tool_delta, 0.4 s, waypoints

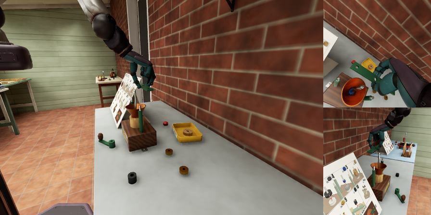R -77 92 596, 4 100 2, 92 -5 39, 19, tips 15 29 124, 24 63 125, 7 63 125, -10 43 56, -22 41 51. Base. Camera 348, 0 31 95, 100 2 0

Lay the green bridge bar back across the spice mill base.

R524467498500500500485t501515495i499492498m499492497r500500500l500500500 B500500500
